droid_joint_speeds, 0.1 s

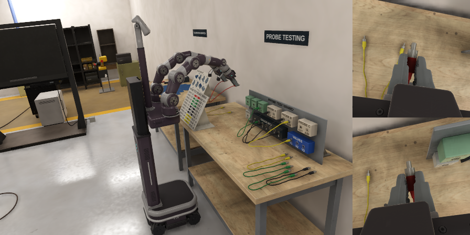R joints -15 27 23 57 -13 42 23, 653 -69 327, 55 -1 -84, -2 -100 0, 13. L joints -7 25 23 60 -5 39 9, 655 128 328, 54 -1 -84, -2 -100 0, 13. Torso joints 741. Base. Camera -382 -1881 867, 25 90 -35, 95 -31 -10

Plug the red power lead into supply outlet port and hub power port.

[0.00, -0.03, 0.01, 0.02, 0.00, -0.01, 0.00, 1.00, 0.00, -0.01, 0.00, 0.01, 0.00, -0.01, 0.00, 1.00, 0.000, 0.000, 0.000, 0.00]
